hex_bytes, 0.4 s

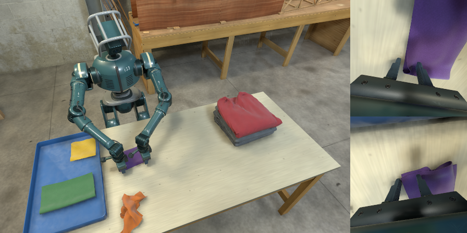R -320 1124 695, -3 100 8, -43 -9 90, 41. L -189 1124 760, -4 100 8, -43 -9 90, 41. Base. Camera 1938, 0 70 71, 100 0 0

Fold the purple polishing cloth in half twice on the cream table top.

7F98117FF7EB7FE7E9AB680381D8017F08057FFAA4800800800
